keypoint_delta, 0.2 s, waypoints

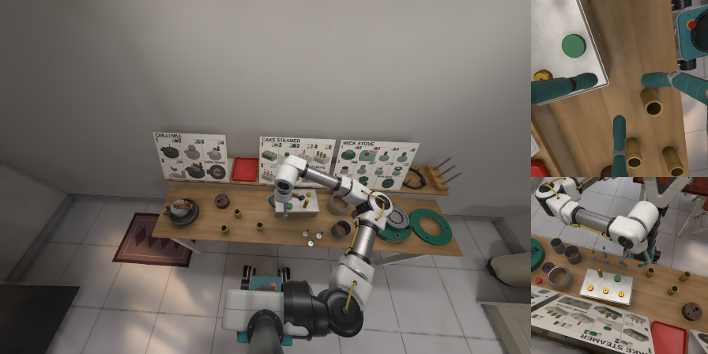R 76 862 356, 0 100 -1, -73 0 -68, 55, tips 0 -34 199, 29 17 199, -29 17 199. Base. Camera 1079, 0 84 54, 100 0 0

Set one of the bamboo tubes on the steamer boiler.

R422548469508501497493500501t500500500i500500500m500501500 B500500500
